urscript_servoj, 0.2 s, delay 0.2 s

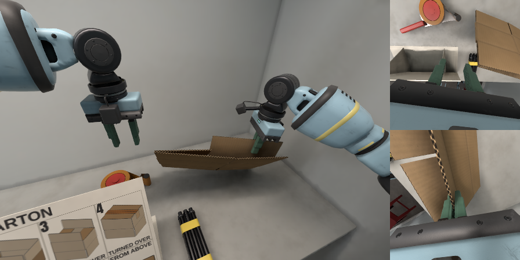R joints 104 34 -64 83 85 -105 -44, 569 -201 1026, -1 12 -99, 100 2 -1, 3. L joints 151 34 -114 96 120 -86 64, 495 178 1122, 0 0 -100, 16 -99 0, 40. Torso joints 435. Base. Head 0 34. Camera 187 0 1365, 83 0 -56, 0 -100 0
servoj([1.8182, 0.5871, -1.1179, 1.4450, 1.4783, -1.8255, -0.7674]) # right
rq_move(249) # right
servoj([2.6315, 0.5863, -1.9967, 1.6747, 2.0971, -1.4939, 1.1128]) # left
rq_move(163) # left
set_torso([0.435])
set_base([0.000, 0.000, 0.0000])
set_head([-0.0013, 0.5986])

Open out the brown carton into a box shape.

servoj([1.8501, 0.6547, -1.1640, 1.5108, 1.6597, -1.8111, -0.5062]) # right
rq_move(255) # right
servoj([2.6216, 0.5855, -2.0012, 1.6756, 2.0940, -1.4876, 1.1123]) # left
set_torso([0.438])
set_base([0.000, 0.000, -0.0001])
set_head([-0.0019, 0.6003])
